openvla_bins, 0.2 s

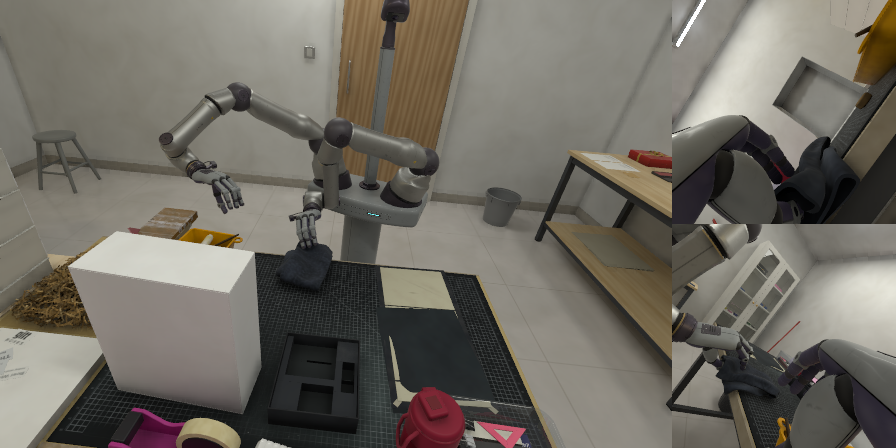R -341 -58 1108, 39 91 15, 71 -20 -68, 75, tips 17 6 137, 27 97 138, 5 97 138, -16 98 134. L -91 71 1096, 15 90 -40, 19 37 91, 29, tips 16 -30 137, 25 -75 139, 5 -76 138, -14 -73 135. Camera 654, 7 -86 -50

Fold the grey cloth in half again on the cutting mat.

128 128 128 128 128 128 180 128 128 128 128 128 128 128 128 128 128 128 128 128 128 126 128 128 128 90 128 128 128 127 129 128 128 130 129 128 128 127
